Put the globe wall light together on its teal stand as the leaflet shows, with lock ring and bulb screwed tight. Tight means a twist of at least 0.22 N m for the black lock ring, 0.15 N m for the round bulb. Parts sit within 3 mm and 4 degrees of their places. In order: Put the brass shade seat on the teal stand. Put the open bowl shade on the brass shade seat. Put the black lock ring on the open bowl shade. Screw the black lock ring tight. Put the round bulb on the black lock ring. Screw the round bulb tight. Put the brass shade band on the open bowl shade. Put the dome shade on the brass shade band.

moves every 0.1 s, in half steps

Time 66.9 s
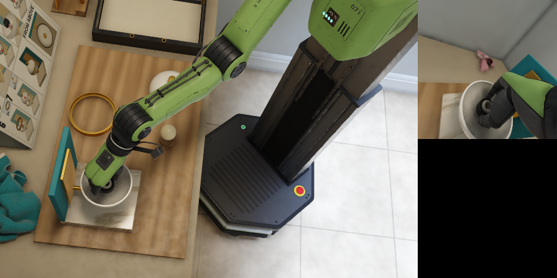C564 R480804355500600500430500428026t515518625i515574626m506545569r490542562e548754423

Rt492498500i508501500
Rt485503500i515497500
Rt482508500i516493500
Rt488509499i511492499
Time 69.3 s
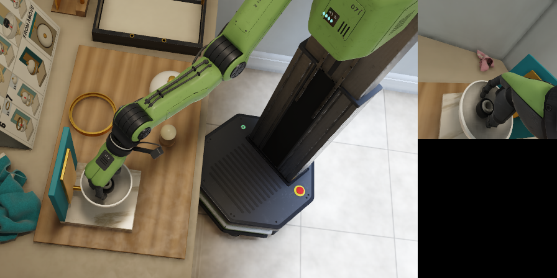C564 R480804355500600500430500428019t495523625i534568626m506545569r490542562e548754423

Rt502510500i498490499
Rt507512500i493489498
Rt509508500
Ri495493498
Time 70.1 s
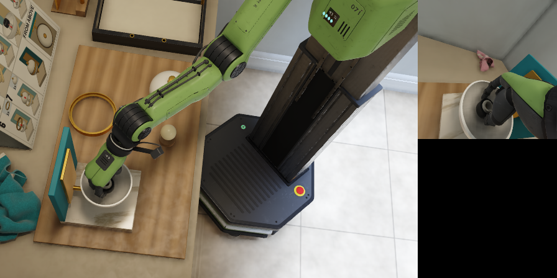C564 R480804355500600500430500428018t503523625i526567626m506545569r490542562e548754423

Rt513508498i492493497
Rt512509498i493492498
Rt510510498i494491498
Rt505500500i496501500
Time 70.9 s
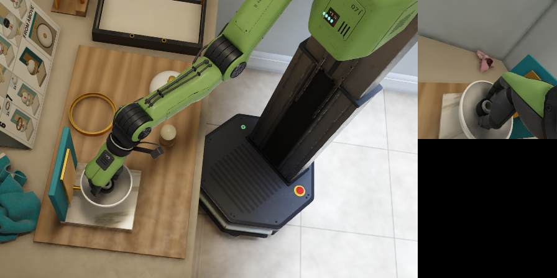C564 R480804355500600500430500428028t513517625i517575626m506545569r490542562e548754423

Rt484504500i515496500
Rt483508500i516492500
Rt490509499i510492499
Rt499510500i502491499
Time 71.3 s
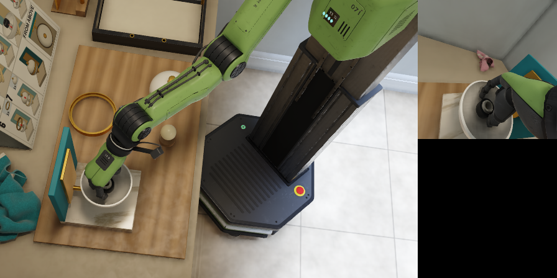C564 R480804355500600500430500428016t495525624i535566625m506545569r490542562e548754423

Rt506511500i495490499
Rt508511499i494490498
Rt509507500i495493498
Rt509506500i494494498
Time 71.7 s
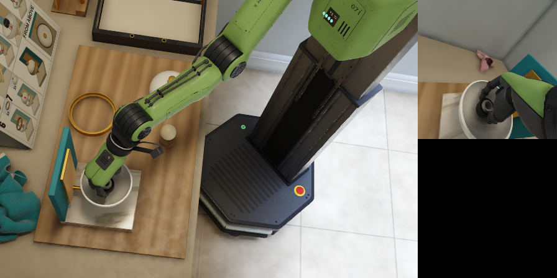C564 R480804355500600500430500428011t498528624i532563625m506545569r490542562e548754423

Rt510505500i493495498
Rt511505499i492495498
Rt512506499i492495498
Rt513507498i492494497
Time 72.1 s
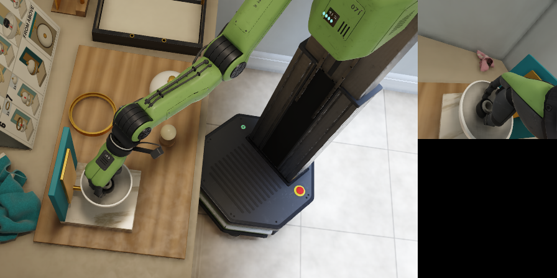C564 R480804355500600500430500428018t504523625i524568626m506545569r490542562e548754423

Rt513508498i493493498
Rt512509498i494492498
Ri496491498
Rt503499500i497502500
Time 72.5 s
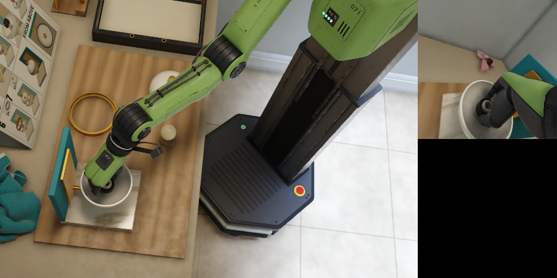C564 R480804355500600500430500428022t514521625i515570625m506545569r490542562e548754423

Rt502496500i499505500
Rt500496500i501505500
Rt494498500i507502500
Rt486502500i513497500
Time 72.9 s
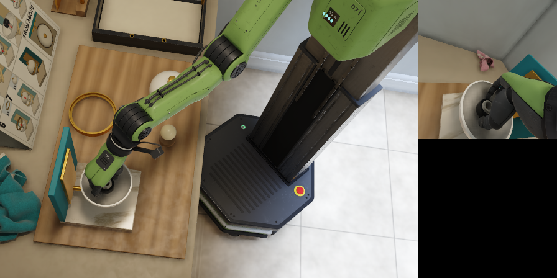C564 R480804355500600500430500428028t510517625i520575625m506545569r490542562e548754423

Rt482507500i516493500
Rt487509500i513492500
Rt495509499i505492499
Rt504511500i498490499
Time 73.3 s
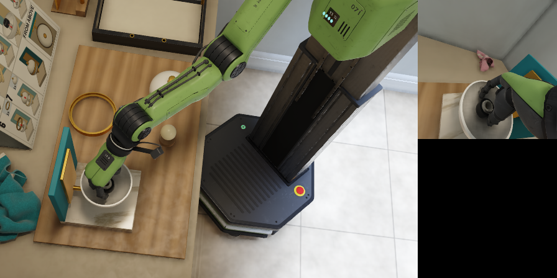C564 R480804355500600500430500428013t495527624i534565625m506545569r490542562e548754423

Rt508511499i494489498
R500500500t509507500i494493498
Rt509506500
Rt510505500i494494498
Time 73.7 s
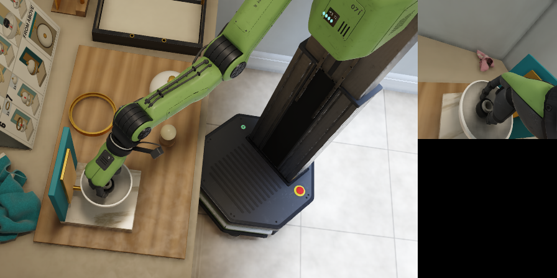C564 R480804355500600500430500428012t499527624i531564625m506545569r490542562e548754423

Rt510506499i493495498
Rt512506499i492495498
Rt512507499i491494498
Rt512508498i492493498
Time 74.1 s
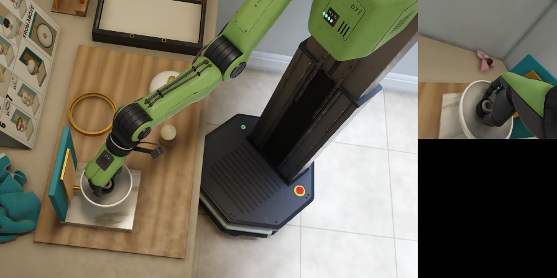C564 R480804355500600500430500428019t506522625i522569626m506545569r490542562e548754423

Rt511509498i493492498
Rt510510498i495491498
Rt505499500i497501500
Rt502497500i499504500
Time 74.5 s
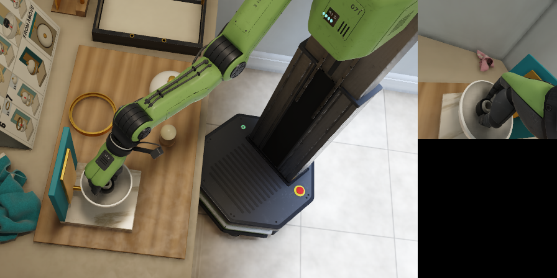C564 R480804355500600500430500428023t514520625i515571626m506545569r490542562e548754423

Rt501496500i500505500
Rt497497500i504503500
Rt489500500i511500500
Rt483505500i516495500
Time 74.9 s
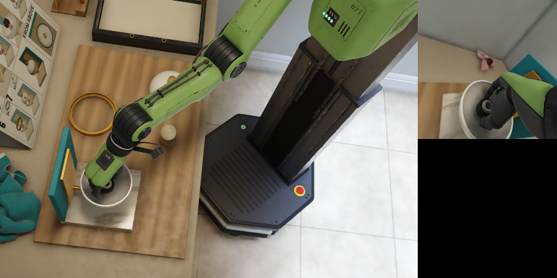C564 R480804355500600500430500428027t507518625i523574626m506545569r490542562e548754423

Rt483508500i515492500
R500500500t492509499i508492499
Rt501510500i500491499
Rt507511500i495489498
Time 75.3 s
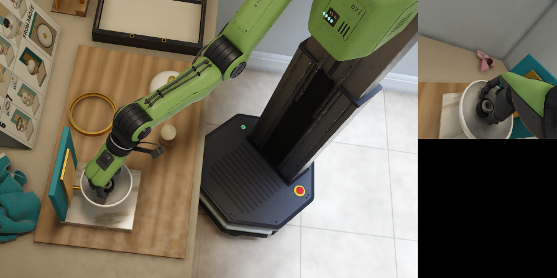C564 R480804355500600500430500428012t496527625i533564625m506545569r490542562e548754423

Rt508510499i494490498
Rt509507500i495493498
Rt509506500i494494498
Rt511505500i493494498
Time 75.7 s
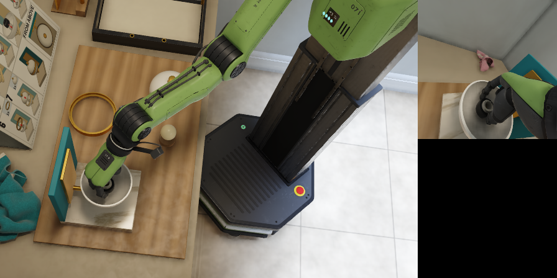C564 R480804355500600500430500428013t499527625i531564625m506545569r490542562e548754423

R500500500t512505499i492495498
Rt513506499i491494498
Rt513507498i491493497
Rt512509498i492492498
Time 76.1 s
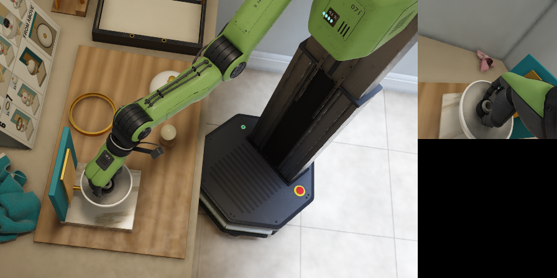C564 R480804355500600500430500428021t508521625i521569626m506545569r490542562e548754423

Rt510510498i494491498
Rt508511498
Rt503498500i498502500
Rt501496500i499505500
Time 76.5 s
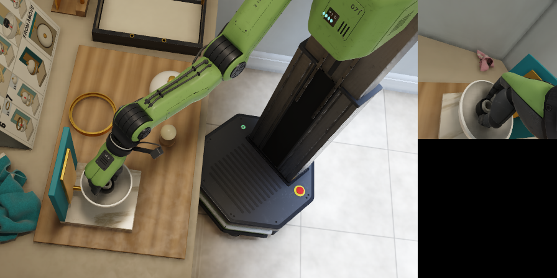C564 R480805355500600500430500428024t514519625i515572626m506545569r490542562e548754423

Rt499496500i502504500
R500500500t492499500i508501500
Rt485503500i515497500
Rt482507500i516493500
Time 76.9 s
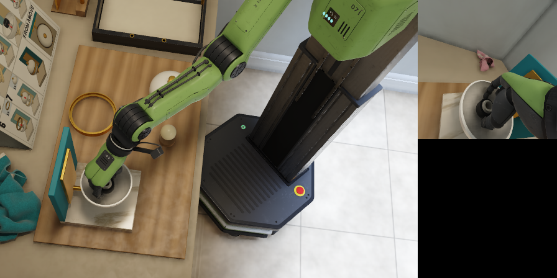C564 R480805355500600500430500428025t503519625i527573626m506545569r490542562e548754423

Rt488509499i511492499
Rt497510499i503491499
Rt505511500i496490499
Rt508511500i494489498
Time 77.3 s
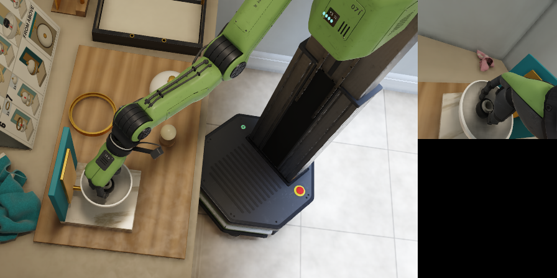C564 R480804355500600500430500428011t497528624i532563625m506545569r490542562e548754423

Rt509507500i495493498
Rt509506500i495494498
Rt510505500i494495498
Rt511505499i493495498
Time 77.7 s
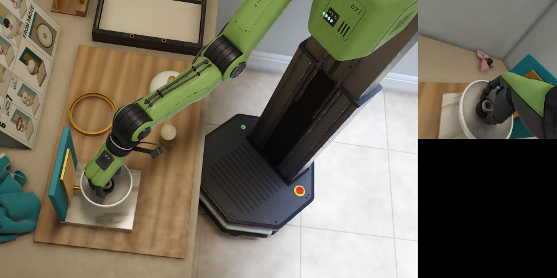C564 R480805355500600500430500428014t500526625i530565625m506545569r490542562e548754423

Rt512506499i492495498
Rt513506499i491494498
Rt513508498i492493497
Rt512509498i493492498
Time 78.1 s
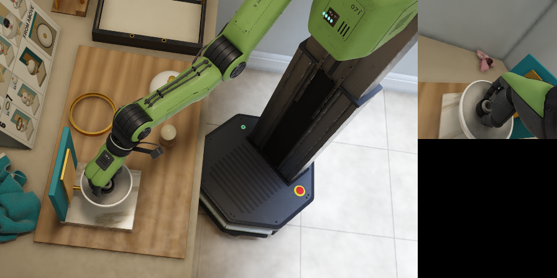C564 R480805355500600500430500428021t509521625i519570625m506545569r490542562e548754423

Rt510510498i495491498
Rt505499500i497501500
Rt502496500i499504500
Rt500496500i500504500
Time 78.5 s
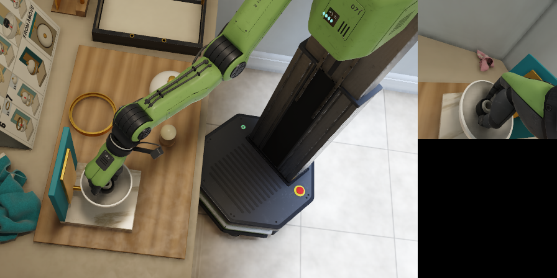C564 R480805355500600500430500428025t515519625i515573626m506545569r490542562e548754423

Rt495498500i505503500
Rt487501500i512499500
Rt483506500i517494500
Rt485508500i515492500
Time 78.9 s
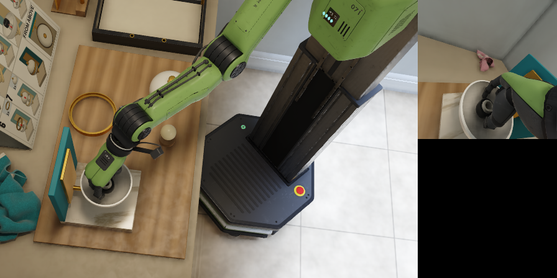C564 R480805355500600500430500428023t499520625i530571626m506545569r490542562e548754423

Rt493509499i506492499
Rt502510500i498491499
Rt507511500i494489498
Rt510508500i495492498
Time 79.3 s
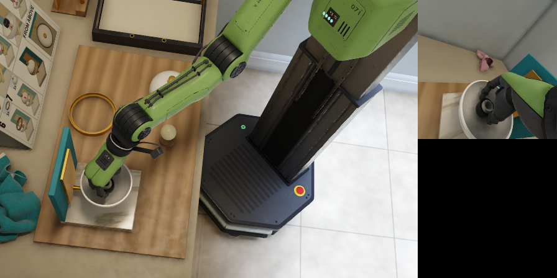C564 R480804355500600500430500428011t497528624i532563625m506545569r490542562e548754423

Ri495493498
Rt509506500i494494498
Rt510505499i493495498
Rt511506499i492495498
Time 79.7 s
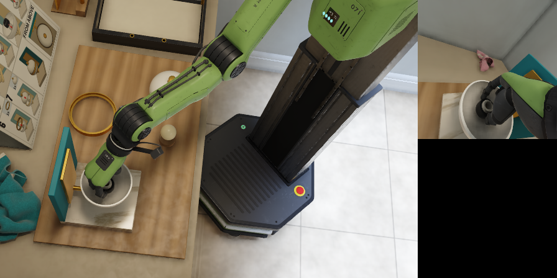C564 R480805355500600500430500428015t501525624i528566625m506545569r490542562e548754423

Rt513506499i492494498
Rt513507499i492494498
Rt512509498i493493498
Rt510510498i494492498
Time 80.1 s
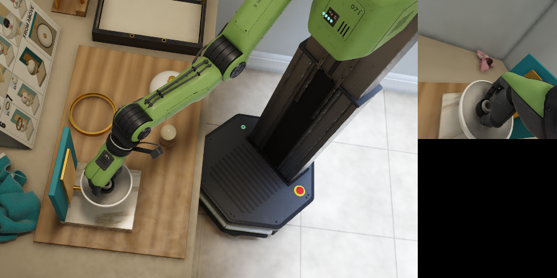C564 R480805355500600500430500428021t511521625i518570626m506545569r490542562e548754423

Rt505500500i496501500
Rt503497500i498503500
Rt502496500i500505500
Rt498497500i503503500
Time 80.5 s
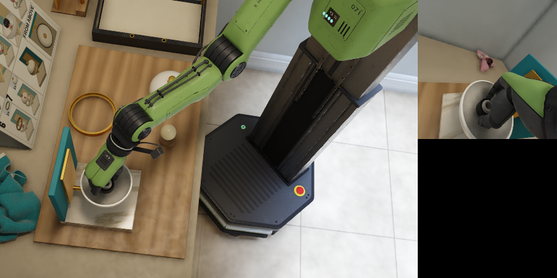C564 R480805355500600500430500428026t514518625i515574626m506545569r490542562e548754423

Rt491499500i510501500
Rt484504500i515496500
Rt483508500i516492500
Rt490509499i510492499
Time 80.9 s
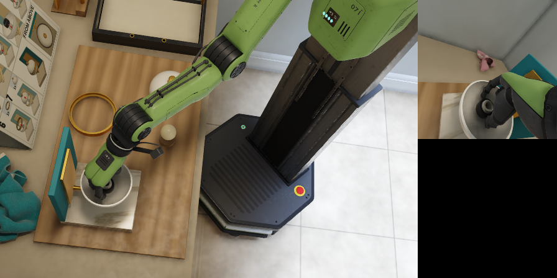C564 R480805355500600500430500428020t496522625i533569626m506545569r490542562e548754423

Rt499510500i501491499
Rt506511500i495490499
Rt508511499i494490498
R500502500t509507500i495493498
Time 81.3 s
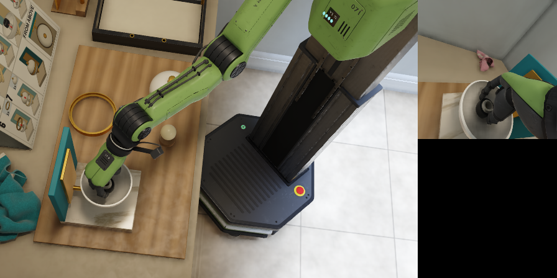C564 R480805355500600500430500428011t497528624i532563625m506545569r490542562e548754423

Rt509506500i494493498
Rt510505500i493494498
Rt511505499i492495498
Rt513506499i492495498
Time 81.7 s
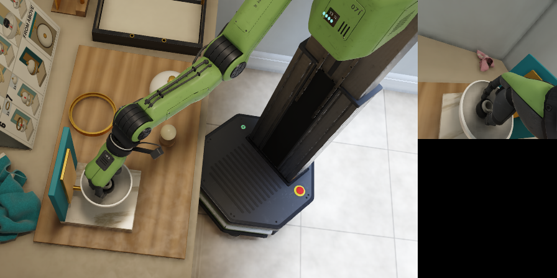C564 R480805355500600500430500428017t501524624i527567626m506545569r490542562e548754423

Rt513507498i492494497
Rt513509498i493493497
Rt511510498i493491498
Rt509511498
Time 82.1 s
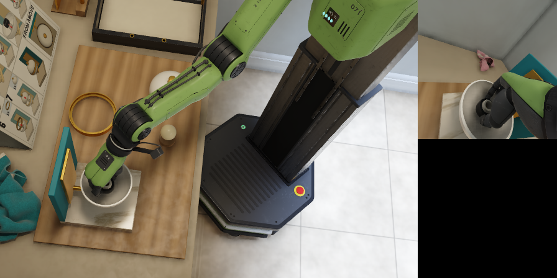C564 R480805355500600500430500428022t512521625i516571625m506545569r490542562e548754423

Rt503499500i497501500
Rt501496500i499504500
Rt500496500i501504500
Rt494498500i507502500
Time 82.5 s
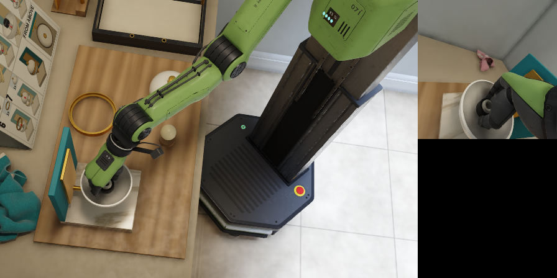C564 R480805355500600500430500428027t514517625i516574626m506545569r490542562e548754423

Rt487502500i514498500
Rt483507500i517494500
Rt486509500i512492500
Rt495509499i505491499
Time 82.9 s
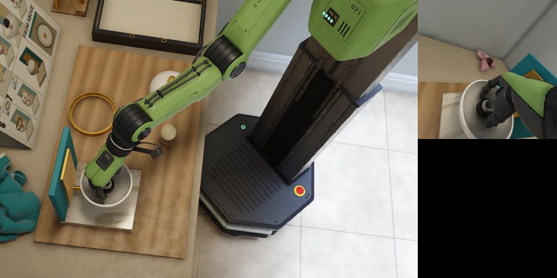C564 R480805355500600500430500428018t495524625i534568626m506545569r490542562e548754423

Rt503511500i497490499
Rt508511500i494489498
Rt509507500i494493498
Rt509506500
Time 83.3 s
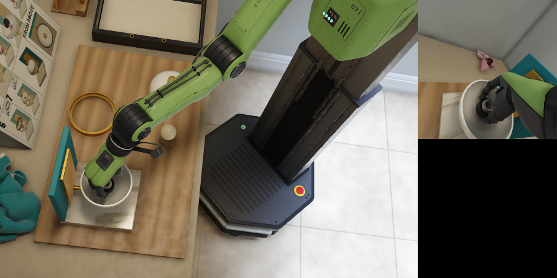C564 R480805355500600500430500428011t498528625i532563625m506545569r490542562e548754423

Rt510505500i494494498
Rt510505499i493495498
Rt512506499i492495498
Rt513506499i492494498
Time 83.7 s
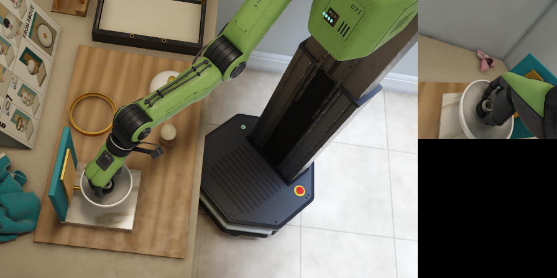C564 R480805355500600500430500428018t503524625i525567626m506545569r490542562e548754423

Rt513508498i492493498
Rt512509498i493492498
Rt510510498i494491498
Rt504500500i496501500
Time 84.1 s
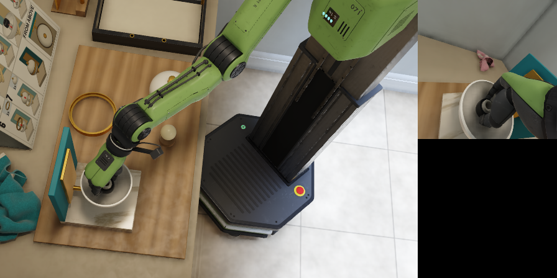C564 R480805355500600500430500428022t513521625i515570626m506545569r490542562e548754423

Rt503497500i499504500
Rt501496500i500505500
Rt497497499i504503499
Rt489500500i511499500
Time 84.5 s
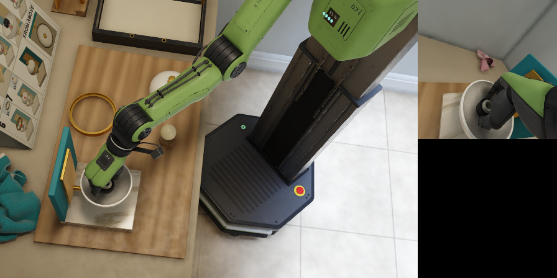C564 R480805355500600500430500428028t512517624i518575625m506545569r490542562e548754423

Rt483505500i516495500
Rt483508500i515492500
Rt491509500i508492500
Rt501510500i500491499
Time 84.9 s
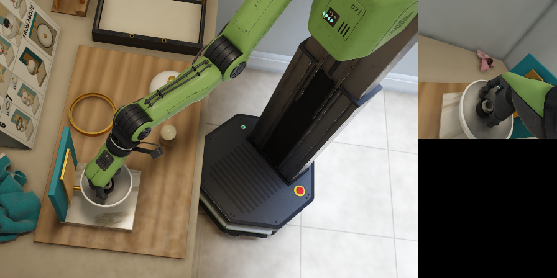C564 R480805355500600500430500428016t494525625i534566626m506545569r490542562e548754423

Rt508512500i495489498
Rt508511499i494490497
Rt509507500i495493498
Rt509505500i494494498
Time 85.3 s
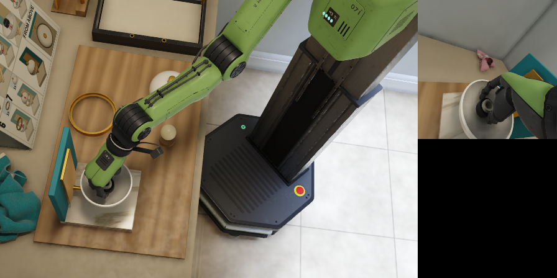C564 R480805355500600500430500428011t498528624i532563625m506545569r490542562e548754423

Rt511505500i493495498
Rt512505499i492495498
Rt513506499i492495498
Rt513507498i492494498
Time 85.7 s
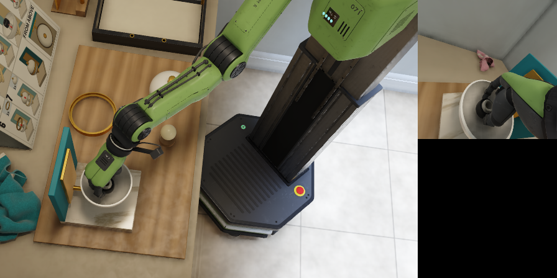C564 R480805355500600500430500428019t505523625i524568626m506545569r490542562e548754423

Rt512508498i493493498
Rt511510498i494492498
Ri496491498
Rt503498500i497503500
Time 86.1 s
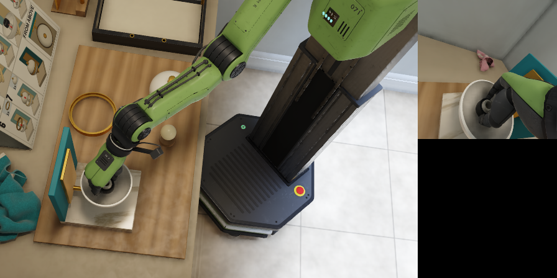C564 R480805355500600500430500428021t514521625i515570625m506545569r490542562e548754423

Rt501495500i499505500
Rt499496500i502505500
Rt492498500i508502500
Rt485503500i515497500
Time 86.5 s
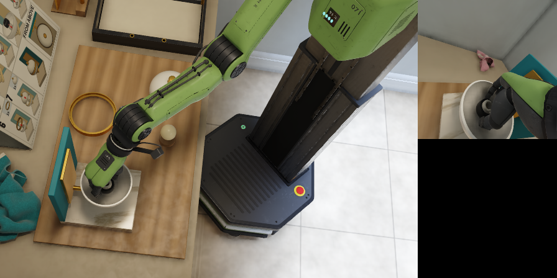C564 R480805355500600500430500428028t509517625i520575626m506545569r490542562e548754423

Rt483508500i517493500
Rt488509500i511491500
Rt497510499i503491499
Rt505511499i496490498
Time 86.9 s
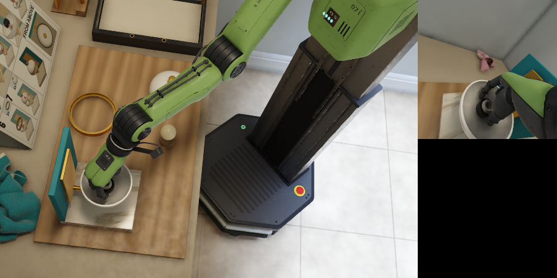C564 R480805355500600500430500428012t495527625i534564625m506545569r490542562e548754423

Rt508511499i494490498
Rt509507500
Rt509506500i494493498
R500500500t510506500i493494498
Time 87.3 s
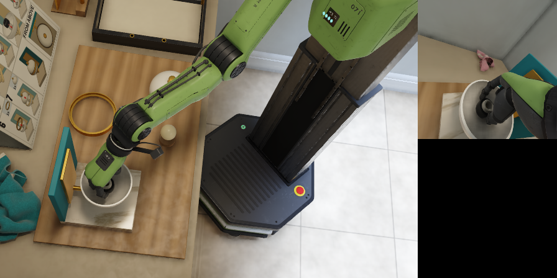C564 R480805355500600500430500428013t498527624i531564625m506545569r490542562e548754423

Rt511506500i492495498
Rt512506499i492494498
Rt513507498i492494497
Rt512508498i492493498
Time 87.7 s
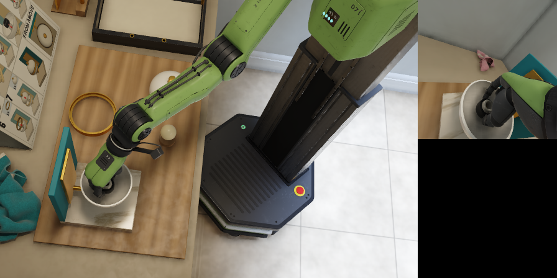C564 R480805355500600500430500428020t507522625i522569625m506545569r490542562e548754423

Rt511510498i493492498
Rt509510498i495491498
Rt504499500i497501500
Rt502496500i499504500
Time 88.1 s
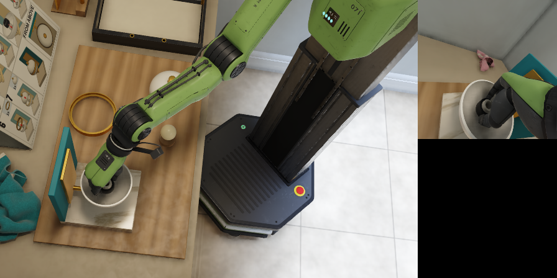C564 R480805355500600500430500428023t514520625i515572626m506545569r490542562e548754423

Rt500496500i500504500
Rt495498500i505502500
Rt487501500i512499500
Rt483506500i517494500
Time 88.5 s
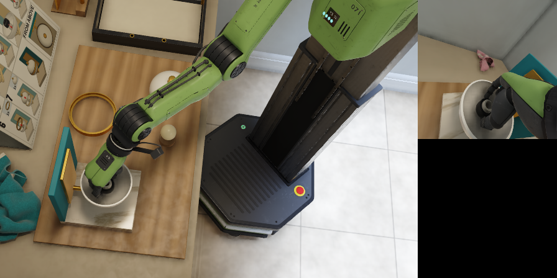C564 R480805355500600500430500428026t505518625i524574626m506545569r490542562e548754423

Rt485508500i515492500
Rt494509499i507492499
Rt502511500i498491499
Rt507511500i493489498
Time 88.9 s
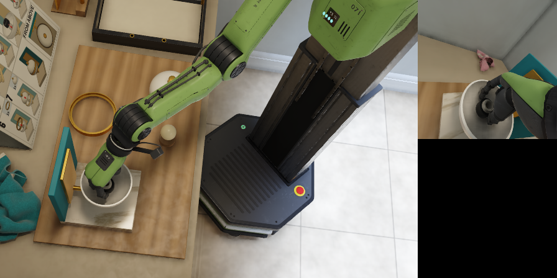C564 R480805355500600500430500428011t496528625i533563625m506545569r490542562e548754423

Rt509507500
Rt509506500i495493498
Rt509505500i494494498
Rt510505500i493494498
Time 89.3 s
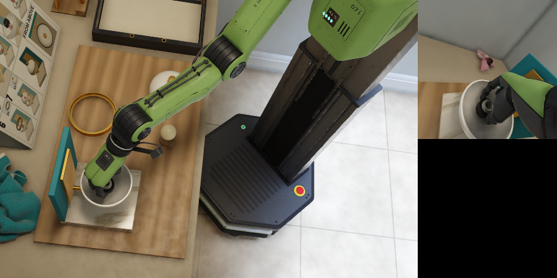C564 R480805355500600500430500428013t499526625i530565626m506545569r490542562e548754423

Rt511506499i492495498
Rt513506498i492494497
Rt513507498i492493497
Rt512509498i493492498
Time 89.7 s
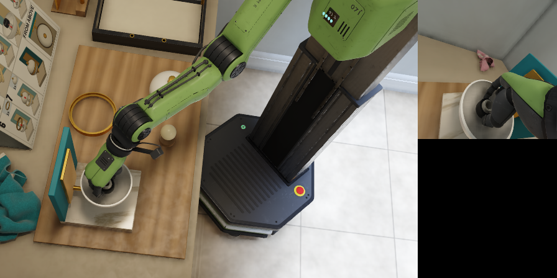C564 R480805355500600500430500428020t508522624i520569625m506545569r490542562e548754423

Rt510510498i494491498
Rt505500500i496501500
Rt503497500i498503500
Rt502496500i500504500
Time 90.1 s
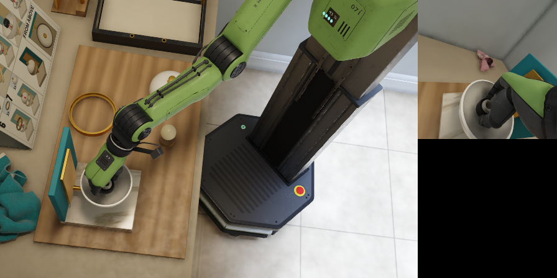C564 R480805355500600500430500428025t514519625i515573626m506545569r490542562e548754423

R500500500t498497500i503503500
Rt491499500i510500500
Rt484504500i515496500
Rt483508500i516492500
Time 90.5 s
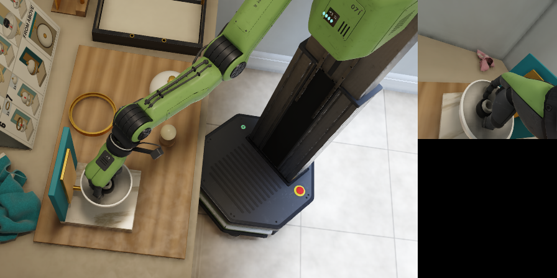C564 R480805355500600500430500428024t502519625i528572626m506545569r490542562e548754423

Rt490509500i510492500
Rt499510500i502491499
Rt506511499i495490498
Rt507511499i493490497
